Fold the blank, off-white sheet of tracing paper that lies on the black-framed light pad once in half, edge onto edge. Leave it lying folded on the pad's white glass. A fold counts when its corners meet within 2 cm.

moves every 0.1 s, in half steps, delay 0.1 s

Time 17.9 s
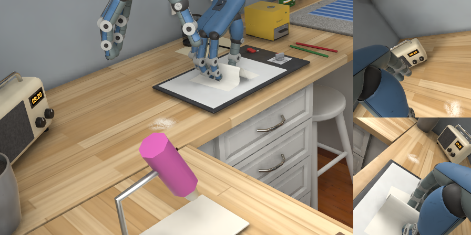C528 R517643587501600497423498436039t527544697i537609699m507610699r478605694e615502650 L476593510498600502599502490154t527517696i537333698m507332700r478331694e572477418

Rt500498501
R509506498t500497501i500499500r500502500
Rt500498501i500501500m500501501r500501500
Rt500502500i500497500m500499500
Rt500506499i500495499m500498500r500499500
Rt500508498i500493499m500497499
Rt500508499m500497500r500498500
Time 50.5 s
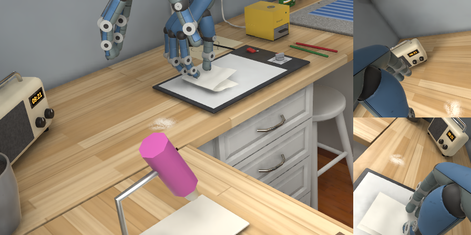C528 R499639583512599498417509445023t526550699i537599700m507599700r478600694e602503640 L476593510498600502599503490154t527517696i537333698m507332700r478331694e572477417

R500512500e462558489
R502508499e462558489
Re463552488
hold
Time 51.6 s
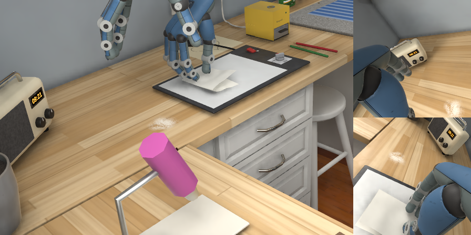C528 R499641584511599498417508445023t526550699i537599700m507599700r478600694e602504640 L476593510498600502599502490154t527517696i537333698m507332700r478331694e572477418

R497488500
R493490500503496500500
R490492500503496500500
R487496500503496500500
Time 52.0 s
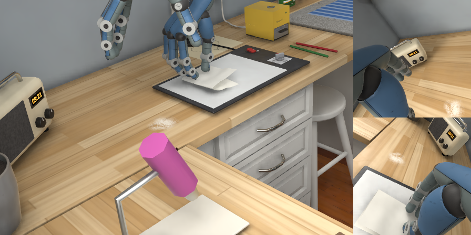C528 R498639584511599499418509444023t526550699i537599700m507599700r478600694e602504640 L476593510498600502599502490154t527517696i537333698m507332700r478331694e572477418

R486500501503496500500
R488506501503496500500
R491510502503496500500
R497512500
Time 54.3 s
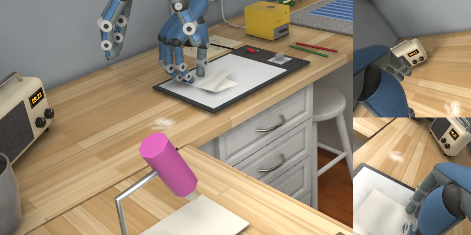C528 R494643584511599499419508442020t526550698i537595699m507597698r478600694e599510640 L476593510498600502599502490154t527517696i537333698m507332700r478331694e572477418

R508518504i500508502
Ri500509503m500506503
Rm500506503
Ri500509503m500507503
Ri500510503
R507518502
Rm500507503
Ri500511503
Ri500511502
hold
R506516501i500511502m499507503
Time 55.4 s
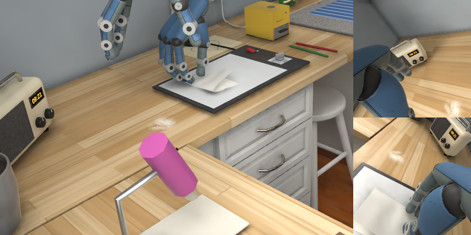C528 R495643584511599499419508442022t526550698i537597699m507598699r478600694e599511640 L476593510498600502599502490154t527517696i537333698m507332700r478331694e572477418

Ri500511502
R506516501i500512502
Ri500512503
hold
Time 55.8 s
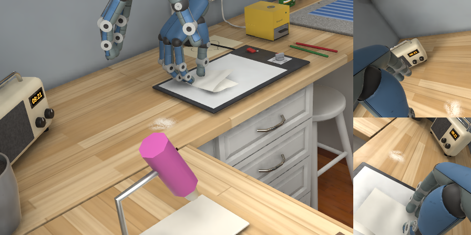C528 R495643584511599500419508441022t526550698i537599699m507599699r478600694e599510640 L476593510498600502599502490154t527517696i537333698m507332700r478331694e572477418

Ri501511503m500507503
R506518501
Ri501511503
R506518501m499507503
hold
R506516501
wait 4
R506514501
R506510501
R506502501
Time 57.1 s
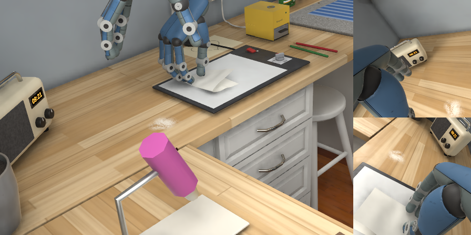C528 R495643584511599499419508442023t526550698i537599700m507600700r478600694e599510640 L476593510498600502599502490154t527517696i537333698m507332700r478331694e572477418

R504492499
R504482499m499505503
R503472498i500507501
R504464495i500497499m500501500
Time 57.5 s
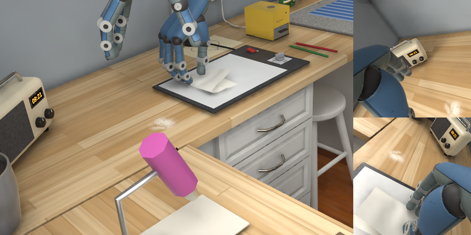C528 R495641585512599500419509442031t526550698i538609702m506605703r478600694e600508640 L476593511498600502599502490154t527517696i537333698m507332700r478331694e572477418

R505460494504498499500i500491498m501495498
R507462492i500491498m501494497
R508468491
R509472488
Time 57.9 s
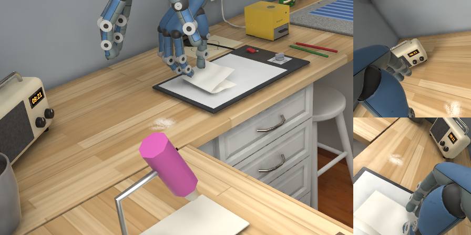C528 R495636584512599501420510441024t526550698i537600700m507600700r478600694e601505640 L476593510498600502599502490154t527517696i537333698m507332700r478331694e572477417

R511476484
R514482479
R515486476
R517492472502500499500
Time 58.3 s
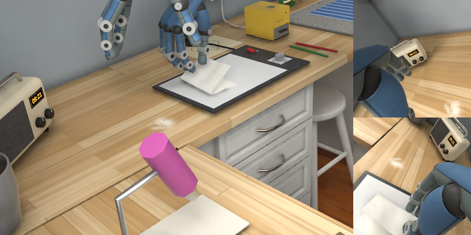C528 R497633582512599501420510441023t526550698i537599700m507599700r478600694e602502639 L476593511498600502599502490154t527517696i537333698m507332700r478331694e572477418

R518496471
R518498471
R518500474
R516500478
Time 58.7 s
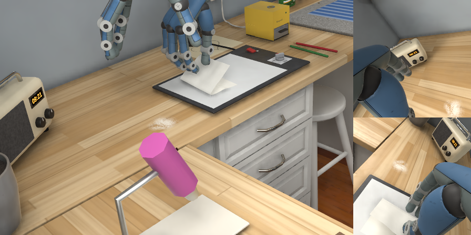C528 R499632577513599501420511441023t526550698i537599700m507599700r478600694e601498636 L476593510498600502599502490154t527517696i537333698m507332700r478331694e572477418

R512502483
hold
R504500492
hold
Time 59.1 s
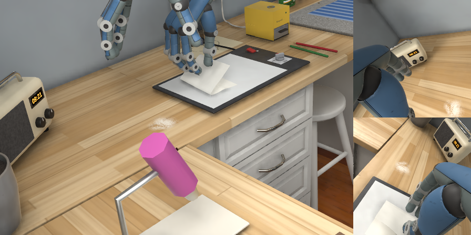C528 R501632575513599501420511441023t526550698i537599700m507599700r478600694e601496634 L476593510498600502599502490154t527517696i537333698m507332700r478331694e572477418

hold
R503498498501502502500 L503500498
R503496498501504502500 L504500495
R503492498501508502500 L503500490
R502488496503514500500e464520472 L502498486
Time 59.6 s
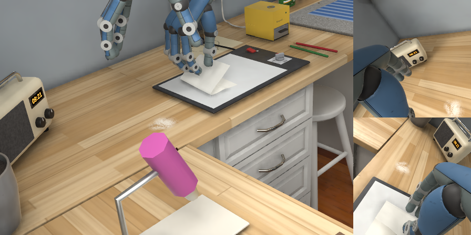C528 R501632575513599501420511442023t526550698i537599700m507599700r478600694e601496634 L476593510498600502599502490154t527517696i537333698m507332700r478331694e572477418

R502486496504520502500 L501498482
R504484495504524502500 L501500479
R504482495504530502500 L502500476
R504480492502532503500 L502500473
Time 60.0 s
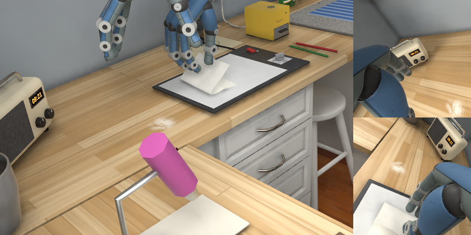C528 R501630575512599500414511450023t526550698i537599700m507599700r478600694e601489629 L476593508498600502599503490154t527517696i537333698m507332700r478331694e572477416

R503478490504536502500 L503500470
R503478490505540504500 L500500467
R503480490505544504500 L502500466
R503482490507546502500 L502500466
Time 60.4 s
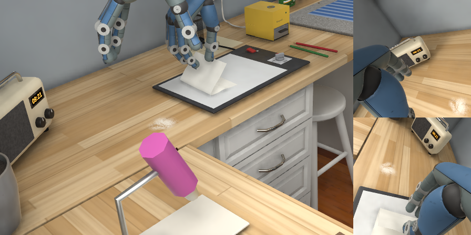C528 R502627575511599498406509467023t526550698i537599700m507599700r478600694e599474610 L475593504498600502599503490154t527517696i537333698m507332700r478331694e573476412

R504484489507548502500 L502500466
R504486489507550502500 L500500467
R504488489507552502500 L500500467
R504488489505552504500 L500500467
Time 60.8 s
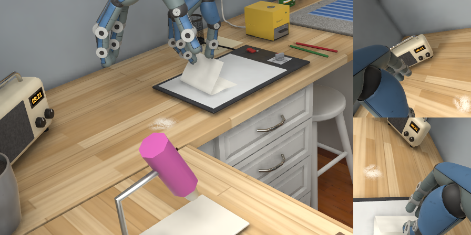C528 R502624575508600496401508493023t526550698i537599700m507599700r478600694e597463579 L475593499498600502599502490154t527517696i537333698m507332700r478331694e573476408

R506490488505552504500 L501500469
R507494487505552504500 L503500470
R508496484505554504500 L503500475
R507498482504554502500 L501500479
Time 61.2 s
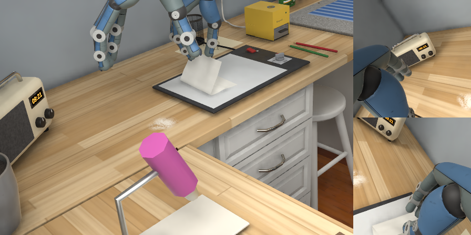C528 R503621574504600496403505522023t526550698i537599700m507599700r478600694e598462551 L475593494498600502599503489154t527517696i537333698m507332700r478331694e574476404

R508500484504552502500 L501500482
R509502483504548502500e472564413 L502500486
R511506484503542500500e467556450
R510504487504536502500e463546485
